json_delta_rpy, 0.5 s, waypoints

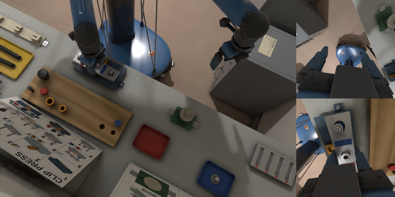R 355 -257 82, 0 0 -100, 66 -75 0, 48. L 554 186 203, 0 0 -100, 0 -100 0, 94. Base. Camera 812 -277 1011, -26 17 -95, 36 93 7

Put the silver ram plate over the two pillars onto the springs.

{"right": {"position": {"x": -0.5, "y": 0.4, "z": -2.2}, "rotation": {"roll": -0.1, "pitch": 0.0, "yaw": 0.0}, "grip": 0.63}, "left": {"position": {"x": -0.2, "y": 0.2, "z": 0.1}}, "base": {"forward": 0.1, "left": 0.0, "turn_left": 0.0}}
